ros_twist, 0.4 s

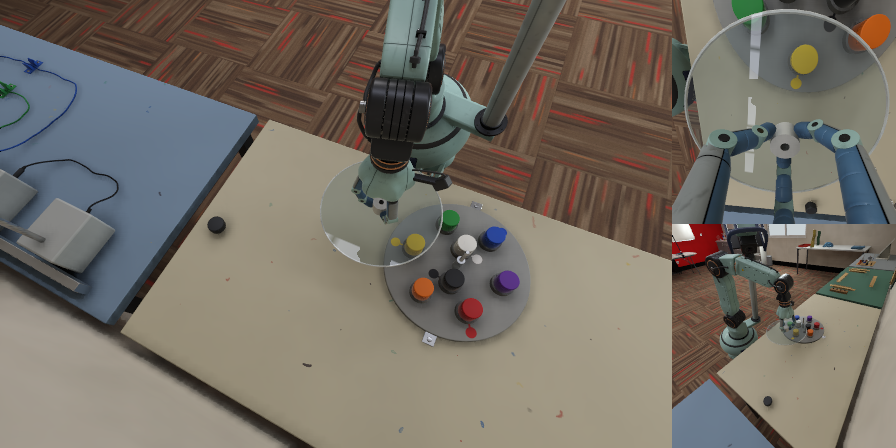R 387 134 124, 0 -1 -100, 98 -20 1, 24, tips 0 -19 146, 18 11 145, -18 10 146. Base. Camera 671 265 703, -31 -28 -91, -57 82 -6

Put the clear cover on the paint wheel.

twist: {linear: {x: -0.014, y: 0.242, z: 0.063}, angular: {x: 0.00, y: -0.02, z: 1.08}}
gripper: {position: 0.009}
thumb: {thumb_x: 0.000, thumb_y: 0.000, thumb_z: 0.000}
index: {index_x: 0.000, index_y: 0.000, index_z: 0.000}
middle: {middle_x: -0.002, middle_y: 0.002, middle_z: -0.001}
cmd_vel: {linear: {x: 0.000, y: 0.000}, angular: {z: 0.000}}
